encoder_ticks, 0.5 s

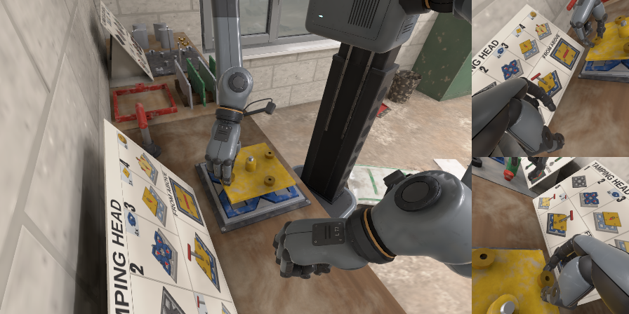R joints 102 23 -135 85 30 -16 116, 615 59 861, 0 2 -100, 87 49 0, 10, tips 13 26 123, 25 62 124, 6 44 69, -13 40 61. L joints 70 58 -100 43 -22 52 95, 686 327 915, 0 0 -100, -57 82 0, 24, tips 17 -19 124, 26 -74 125, 6 -44 75, -13 -41 66. Torso joints 691. Camera 906 403 1324, -51 -55 -66, -75 66 2
3206,2305,509,3013,2390,1868,3368,10,13,26,123,25,62,124,6,44,69,-13,40,61,2840,2707,912,2538,1794,2644,3132,24,17,-19,124,26,-74,125,6,-44,75,-13,-41,66,691

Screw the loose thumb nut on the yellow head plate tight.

3147,2170,700,2933,2836,1301,3542,0,20,45,118,24,47,118,6,44,66,-13,41,57,2841,2706,908,2537,1798,2644,3129,24,17,-19,124,26,-74,125,6,-44,75,-13,-41,66,691
